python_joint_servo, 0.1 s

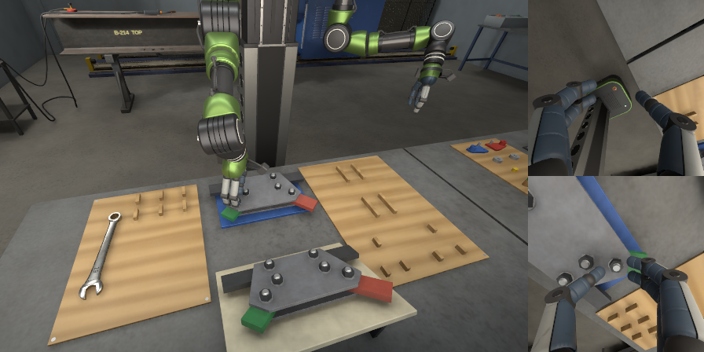R joints 11 32 40 14 -108 21, 562 -290 63, 2 -2 -100, 85 -53 3, 30, tips 0 -24 145, 12 23 146, -12 24 146. L joints 52 -6 108 40 -98 101, 349 452 165, -1 0 -100, 83 -56 0, 55, tips 0 37 146, 12 -35 146, -12 -36 146. Torso joints 843. Base. Camera 1049 -374 537, -73 24 -63, 29 96 4
right.servo_j([0.190, 0.556, 0.703, 0.237, -1.884, 0.370])
right.gripper.move(0.030)
right.move_thumb(0.000, -0.024, 0.145)
right.move_index(0.012, 0.023, 0.146)
right.move_middle(-0.012, 0.024, 0.146)
left.servo_j([0.914, -0.101, 1.889, 0.701, -1.703, 1.756])
left.gripper.move(0.055)
left.move_thumb(0.000, 0.037, 0.146)
left.move_index(0.012, -0.035, 0.146)
left.move_middle(-0.012, -0.036, 0.146)
torso.move(0.843)
base.move(0.000, 0.000, 0.000)

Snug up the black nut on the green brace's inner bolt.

right.servo_j([0.192, 0.539, 0.740, 0.255, -1.895, 0.397])
right.move_middle(-0.012, 0.023, 0.146)
left.servo_j([0.914, -0.101, 1.888, 0.701, -1.703, 1.755])
